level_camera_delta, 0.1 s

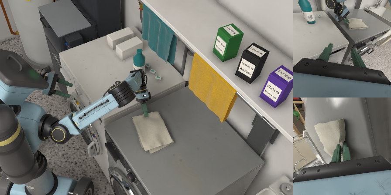R 43 1396 1042, 23 71 -67, -24 70 67, 7. L -352 1275 1096, 89 45 -2, -6 7 -100, 58. Camera 1422, 3 77 64, 100 -3 0

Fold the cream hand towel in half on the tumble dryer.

R498503505499500500497 L500500500
